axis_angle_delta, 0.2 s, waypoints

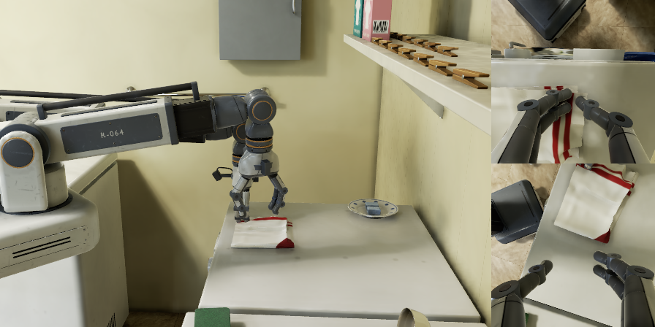R 470 -404 126, 6 7 -100, 95 -31 3, 60, tips 0 -39 145, 12 38 146, -12 38 147. L 585 -213 19, -2 -1 -100, 73 68 -2, 5, tips 0 12 145, 12 -10 146, -12 -10 146. Camera -296 -1256 575, 62 73 -28, 76 -65 -1

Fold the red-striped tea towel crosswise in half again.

right position: 0.0 0.0 0.0; gripper: 6.0; thumb: 0.0 0.0 0.0; index: 0.0 0.1 0.0; middle: 0.0 0.1 0.0
left position: 0.0 0.1 -0.4; rotation: -0.67 0.74 0.00 1.8; gripper: 0.8; thumb: 0.0 0.0 0.1; index: 0.0 -0.2 0.1; middle: 0.0 -0.3 0.2
